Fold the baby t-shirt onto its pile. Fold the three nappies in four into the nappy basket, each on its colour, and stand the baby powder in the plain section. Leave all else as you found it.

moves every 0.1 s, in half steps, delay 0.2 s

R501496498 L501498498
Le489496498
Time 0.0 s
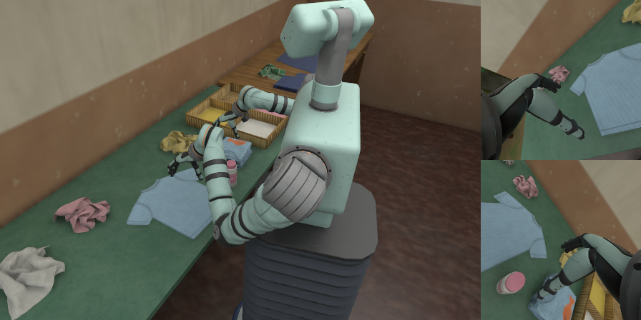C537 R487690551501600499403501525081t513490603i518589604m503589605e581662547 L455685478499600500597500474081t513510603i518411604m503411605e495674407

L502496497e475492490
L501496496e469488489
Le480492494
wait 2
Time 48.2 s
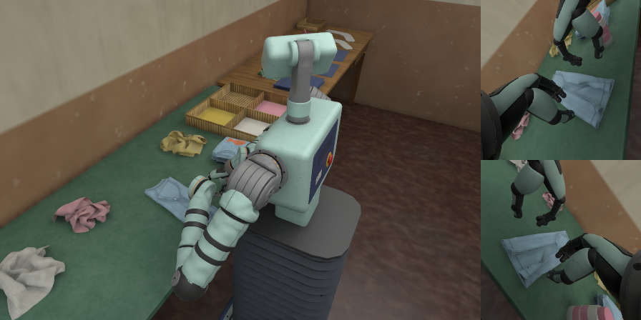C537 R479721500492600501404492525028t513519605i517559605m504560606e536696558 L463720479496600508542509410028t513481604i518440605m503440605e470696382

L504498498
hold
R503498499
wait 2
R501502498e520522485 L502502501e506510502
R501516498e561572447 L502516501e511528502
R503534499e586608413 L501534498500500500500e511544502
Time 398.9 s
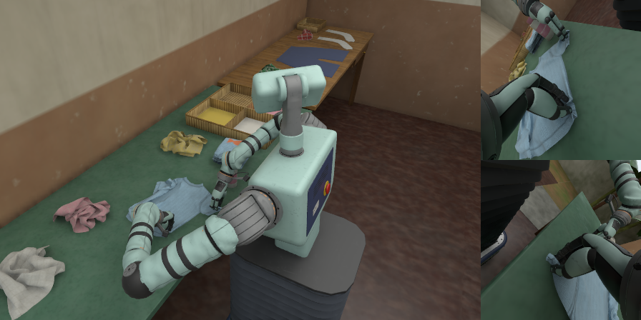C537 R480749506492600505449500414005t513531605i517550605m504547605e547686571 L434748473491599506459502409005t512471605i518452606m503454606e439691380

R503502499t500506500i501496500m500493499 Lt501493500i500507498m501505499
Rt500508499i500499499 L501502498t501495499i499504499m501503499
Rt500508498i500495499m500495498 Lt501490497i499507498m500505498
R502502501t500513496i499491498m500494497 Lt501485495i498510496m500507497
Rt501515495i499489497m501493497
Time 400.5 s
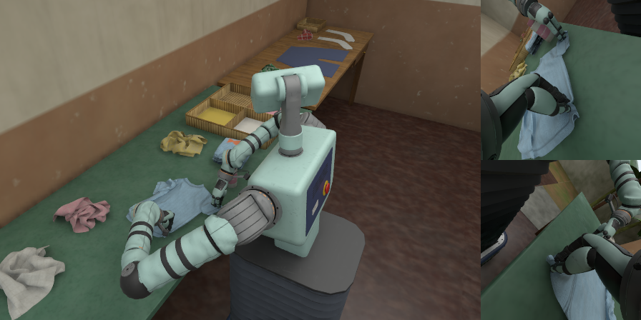C537 R480746505492600505449500414000t513531606i517544606m504542606e547685572 L435746472491599505458501409000t512468605i518458605m503461606e439690379

R503490499498500496500 L522490486498500496500
R502492501 L521494487
L517496490499502497500
L509498494
L504498498
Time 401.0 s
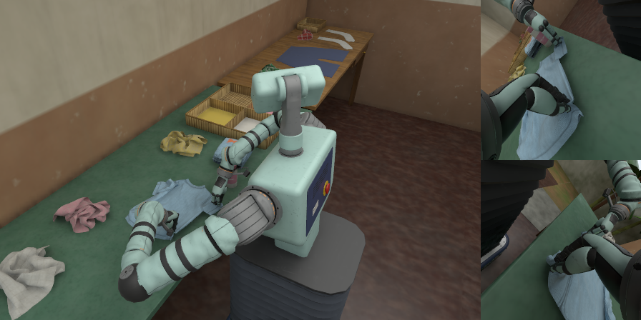C537 R481744506495600504449501414000t513531606i517544606m504541606e546682572 L440744469493600504458501409000t512468605i518458605m503461606e439688376

hold
hold
R497490501497500493500 L500494500498500496500
R494480501492500487500 L496490502495498489500
R488472504488500482500 L492488502491498484500
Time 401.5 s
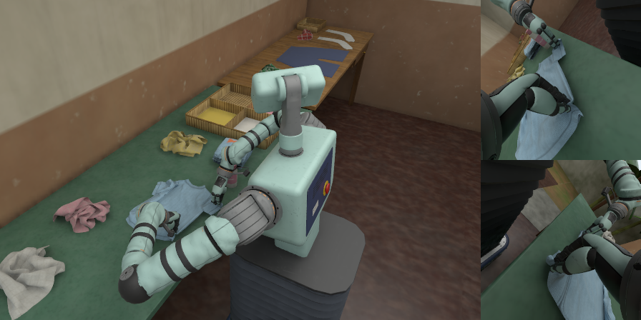C537 R481743506496600503449501414000t513531606i517544606m504541606e546682572 L441744469495600504457501410000t512468605i518458605m503461606e439688375

R483470508489502478500 L492488502490500483500
R480472511488502475500 L491490503490500483500
R479474513485502475500 L492492504490500483500
R480482511489502480500 L495494504492500487500
R485488507493502485500 L495494504496500492500
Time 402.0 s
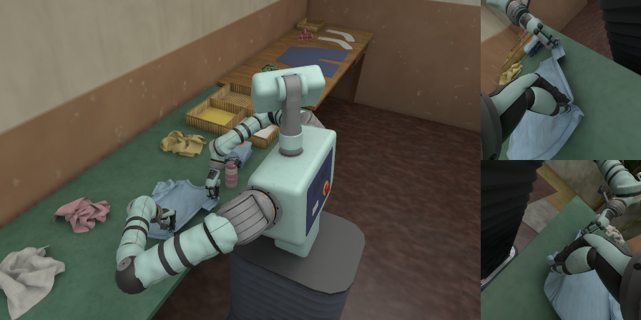C537 R477737508515599493448502414000t513531606i517544606m504541606e539676573 L439742469510599495458500409000t512468605i518458605m503461606e437686380

R493492503
hold
hold
hold
hold
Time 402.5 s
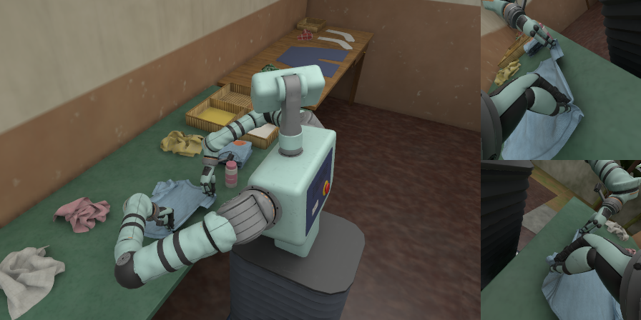C537 R474735509524596488448502415000t513531606i517544606m504541606e535675572 L439741470515599492458499409000t512468605i518458605m503461606e436685383

L504498498
L507498497 B502500500
L509496494 B504500500
L512498493 B506500500
L516498491 B508500500
L518498491 B510500500
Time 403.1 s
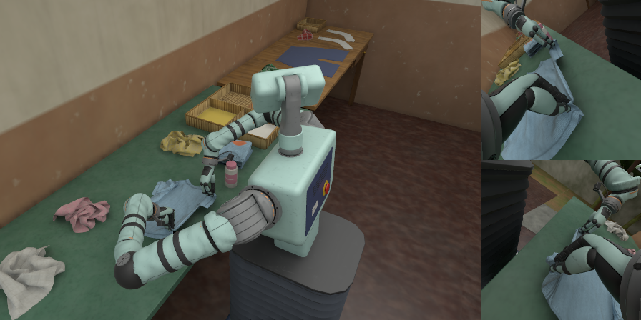C537 R474735509524596488448502415000t513531606i517544606m504541606e534675572 L439741470515599492458499409000t512468605i518458605m503461606e435685383

L522498489 B512500500
L523498487 B513501499
L526498486499500497500 B514501499
L528498483 B515500500
L528496483 B515500500
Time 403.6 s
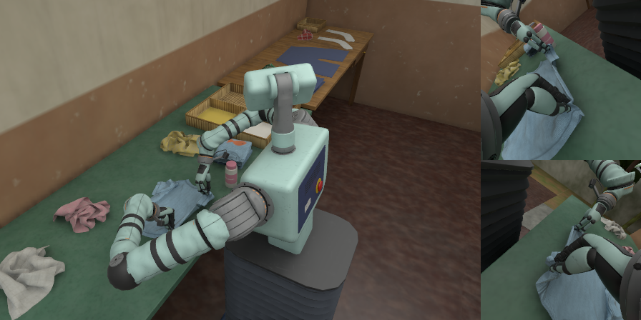C537 R468735512524596488447502415000t513531606i517544606m504541606e529675575 L439741470515599492458499409000t512468605i518458605m503461606e431685382

L529496486500500500500 B516500500
L530498484 B516500500
L527498485 B515500500
L526498486 B514501499
L526498486 B513501499
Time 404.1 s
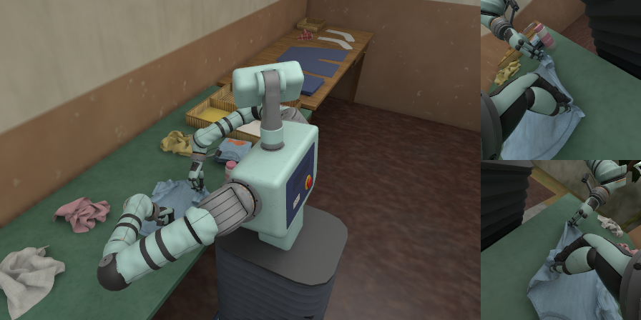C537 R461735516524596488447502415000t513531606i517544606m504541606e521675579 L439741470515599492458499409000t511468605i518459605m503461606e425685381

L525498485 B512500500
L520496489 B511500500
L517496492 B509500500
L513498495 B507500500
L511498495 B505500500
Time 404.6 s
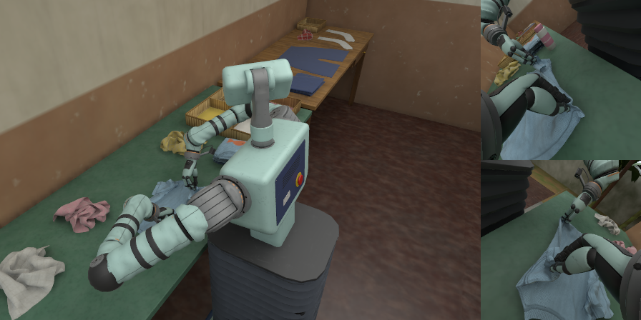C537 R455735519524596488447502415000t513531606i517544606m504541606e515675582 L439741470515599492458500409000t511467605i518459605m503462606e420685381

L508496496
hold
hold
hold
hold
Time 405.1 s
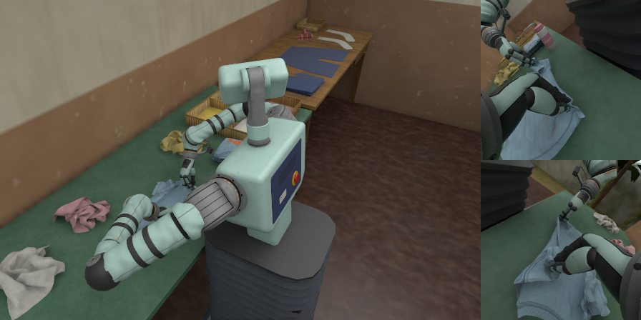C537 R453735520524596488447502415000t513531606i517544606m504541606e514675583 L439741470516598492458500409000t511467605i518459605m503462606e418685381

hold
hold
hold
hold
hold
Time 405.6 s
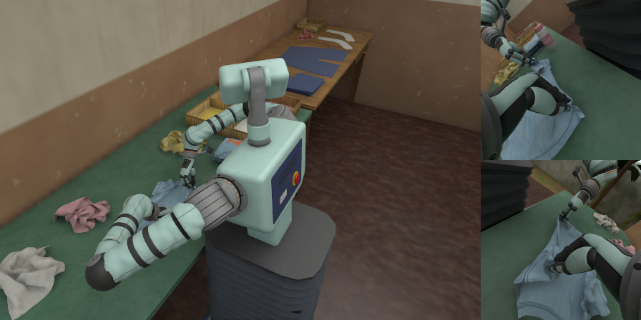C537 R453735520524596488447502415000t513531606i517544606m504541606e513675583 L439741470516598492458500409000t511466605i518459605m503461606e418685381

hold
R499496502498500496500 L497498501498500496500
R495496504496500492500 L492498504494500491500
R491498503493500488500 L488498507492498487500
R489500505493500485500 L485496507490498483500
R488502507491500484500 L484498506489498480500
R487502508491502484500 L485498507491500482500
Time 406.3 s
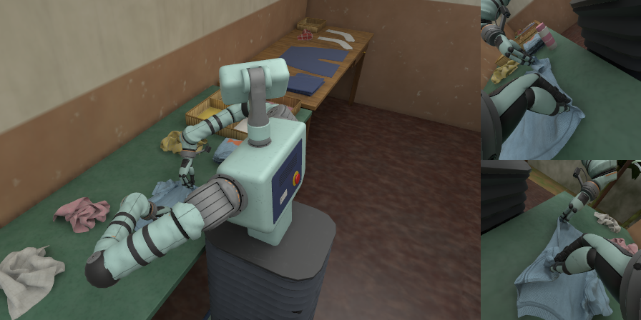C537 R452735521529594485448503415000t513531606i517544606m504541606e511675582 L437741471522597489458499409000t511466605i518459605m503461606e417685384

R490502508493502485500 L487498505491500482500
R491502506493500485500 L487498505488498482500
R488504507491500484500 L487498505488498482500
R488504507491500484500 L487498505490498483500
R488504507493500485500 L488500507491498482500
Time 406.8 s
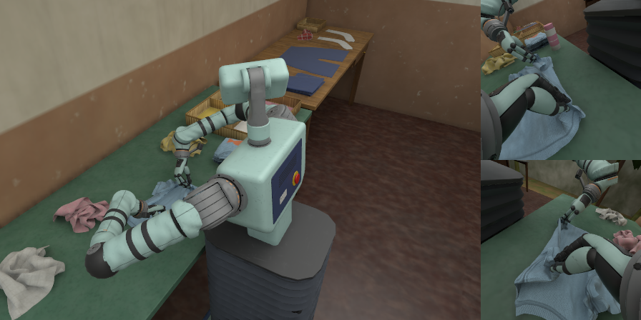C537 R449736523543588478448504415000t513531606i517544606m504541606e506677579 L434741472539590479459497409000t511466605i518459605m503461606e415685391

R489506505494500484500 L488500507489498480500
R491506506492502483500 L487500505488500482500
R491504506492502483500 L487500505490500483500
R491506506492502483500e474526470 L488502507490498483500
R491510506492500483500e474534463 L491504506488498482500
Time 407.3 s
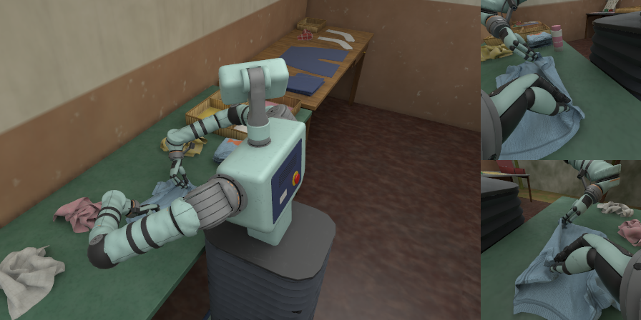C537 R445738524556577471448505415000t513531606i517544606m504541606e499680574 L430741474555578471459495409000t510466605i518460605m503461606e413686399

R492512504491502482500e471532461 L491506506488498482500
R491514503492502480500e468528459 L489508505487498484500e506516541
R491516503494502481500e463526451 L489510505487498484500e511524541
R492518504494500481500e460522446 L491510503489498485500e515526542
R495514504494500484500e461516447 L493508503492500487500e513520538
